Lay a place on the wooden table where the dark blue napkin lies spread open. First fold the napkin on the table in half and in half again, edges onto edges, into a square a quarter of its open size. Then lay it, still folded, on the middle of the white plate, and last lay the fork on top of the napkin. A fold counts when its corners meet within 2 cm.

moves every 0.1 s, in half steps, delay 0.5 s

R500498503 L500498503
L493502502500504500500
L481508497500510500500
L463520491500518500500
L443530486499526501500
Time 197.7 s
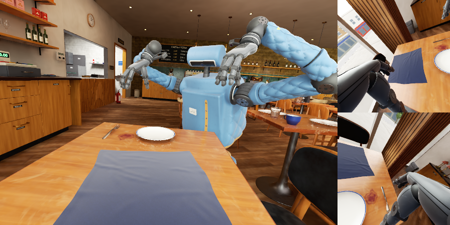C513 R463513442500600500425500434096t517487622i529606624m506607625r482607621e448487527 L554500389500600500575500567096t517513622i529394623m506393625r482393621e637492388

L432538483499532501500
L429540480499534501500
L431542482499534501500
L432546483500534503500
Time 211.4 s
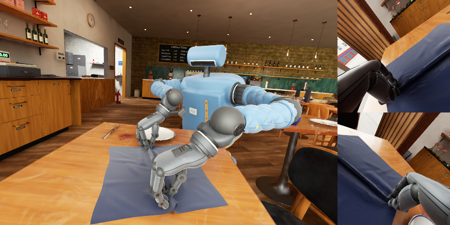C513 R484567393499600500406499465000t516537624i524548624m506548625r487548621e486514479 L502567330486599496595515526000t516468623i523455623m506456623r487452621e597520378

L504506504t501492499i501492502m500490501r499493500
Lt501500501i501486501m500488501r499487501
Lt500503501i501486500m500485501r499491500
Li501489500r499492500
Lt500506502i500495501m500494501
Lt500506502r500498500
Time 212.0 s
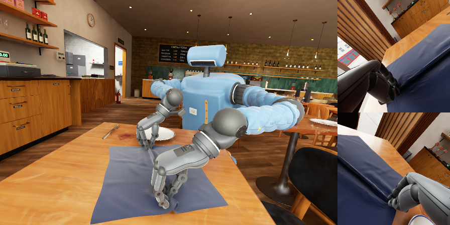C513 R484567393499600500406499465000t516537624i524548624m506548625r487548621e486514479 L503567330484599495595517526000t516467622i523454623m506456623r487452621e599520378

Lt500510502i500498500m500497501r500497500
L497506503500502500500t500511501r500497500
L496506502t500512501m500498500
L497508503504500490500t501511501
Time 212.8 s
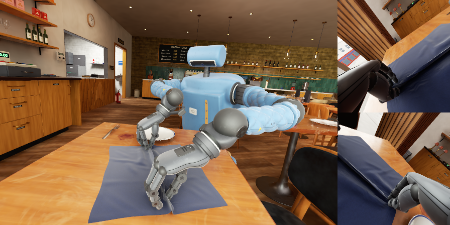C513 R484567393499600500406499465000t516537624i524548624m506548625r487548621e486514479 L502567329483598495595518526014t517467623i525436625m506436625r486436621e599520378

hold
L504510504500500497500
Lt500505501
hold
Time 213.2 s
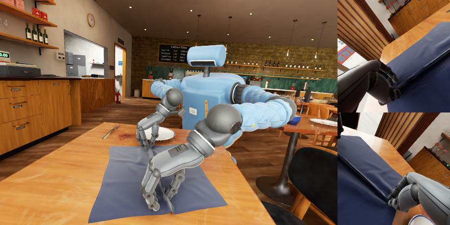C513 R484567393499600500406499465000t516537624i524548624m506548625r487548621e486514479 L501567329493600499596507526018t517471623i525435625m506436625r486435621e591519378

Lt500504501
Lt500503501
hold
Lt500502501
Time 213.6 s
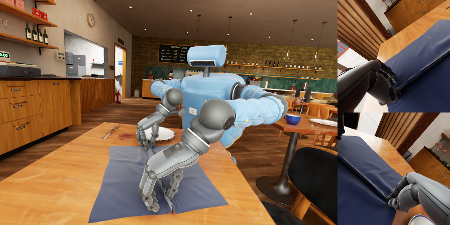C513 R484567393499600500406499465000t516537624i524548624m506548625r487548621e486514478 L501567329500600501596500526022t517474624i525435625m506436625r486435621e587517379

L504512504
Lt500502500
hold
Lt500502500
Lt500497500i500503500m500503500r500503500
Lt500494500i500505500m500505500r500505500
Lm500505500
L503510503t500493500i500505500m500505500r500505500
Lt500492499i500505500m500505500r500505500
Lt500491499i499505500m500505500r500505500
Lt500490499i499506500m500506500r500505500
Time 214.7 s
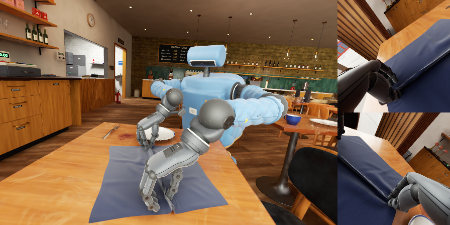C513 R484567393499600500406499465000t516537624i524548624m506548625r487548621e486514478 L501567329500600500596499526019t517473624i525437625m506437625r486437621e587517379

Li499506500m500506500r500505500
Lt500490499i499506500m500506500r500505500
Lt500489499i499506499m500505500r500505500
Lt500489499r500504500
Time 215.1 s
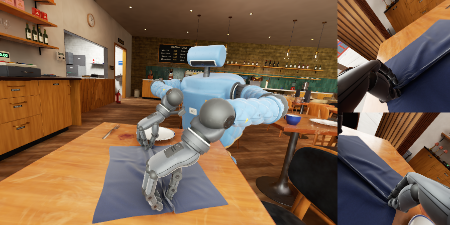C513 R484567393499600500406499465000t516537624i524548624m506548625r487548621e486514478 L502567329501600501596499527011t517470625i524442625m506443625r486442621e587517379

Li500502499m500502499r500503500
Lt502480494i499509497m500505498
Lt503470489i499515494m500508496
Lt504464484i498519492m500510495
